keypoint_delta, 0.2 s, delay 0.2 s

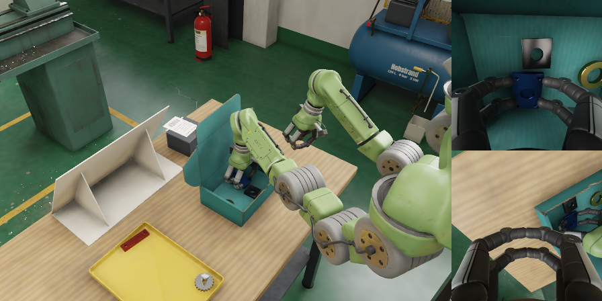R 240 886 1001, -23 97 0, -87 -20 -46, 0, tips 19 -6 129, 18 4 130, -18 5 130, -18 -5 131. L 59 998 946, -1 100 0, -60 0 -80, 42, tips 19 30 132, 18 -28 131, -18 -23 128, -18 26 129. Base. Camera 1018, 0 67 74, 100 0 0

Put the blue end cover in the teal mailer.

R501500499503500503495498499t500514490i500478484m500477482r500523483 L498504502509501512492500489t500492495i500511497m500507499r500492498 B500500500
